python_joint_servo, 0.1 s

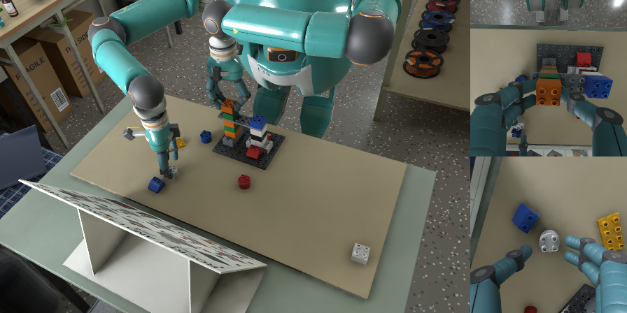R joints 104 56 -66 90 89 -93 -148, 558 -148 53, 0 0 -100, -90 -44 0, 43, tips 0 -31 145, 12 30 146, -12 29 146. L joints 131 38 -77 106 107 -87 0, 390 -47 142, 0 -1 -100, 11 99 -1, 27, tips 0 22 145, 12 -22 146, -12 -22 147. Torso joints 378. Base. Camera 1056 305 784, -59 -31 -75, -38 92 -8
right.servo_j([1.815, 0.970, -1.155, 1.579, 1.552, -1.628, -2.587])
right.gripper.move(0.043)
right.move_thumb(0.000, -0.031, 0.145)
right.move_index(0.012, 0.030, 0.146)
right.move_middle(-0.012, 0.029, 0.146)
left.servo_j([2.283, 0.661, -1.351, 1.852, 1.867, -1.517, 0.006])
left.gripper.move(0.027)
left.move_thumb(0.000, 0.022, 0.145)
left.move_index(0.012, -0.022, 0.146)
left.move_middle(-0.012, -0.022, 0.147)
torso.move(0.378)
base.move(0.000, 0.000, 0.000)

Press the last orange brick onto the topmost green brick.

right.move_middle(-0.012, 0.028, 0.146)
left.servo_j([2.280, 0.661, -1.352, 1.854, 1.864, -1.515, 0.007])
left.gripper.move(0.012)
left.move_thumb(0.000, 0.012, 0.141)
left.move_index(0.012, -0.014, 0.144)
left.move_middle(-0.012, -0.013, 0.144)
